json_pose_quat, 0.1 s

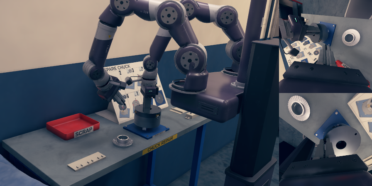R 351 61 123, 0 0 -100, 83 -56 0, 8. L 375 208 191, 2 -71 -71, -2 71 -71, 4. Base. Camera -487 1050 616, 64 -71 -30, -73 -68 7
{"right": {"position": [0.351, 0.061, 0.123], "rotation": [0.002, 0.884, 0.467, 0.001], "gripper": 0.008}, "left": {"position": [0.375, 0.208, 0.191], "rotation": [0.006, -0.013, 0.924, -0.382], "gripper": 0.004}, "base": [0.000, 0.000, 0.000]}

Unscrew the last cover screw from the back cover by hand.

{"right": {"position": [0.350, 0.061, 0.123], "rotation": [0.002, 0.880, 0.475, 0.000], "gripper": 0.000}, "left": {"position": [0.374, 0.208, 0.191], "gripper": 0.000}}
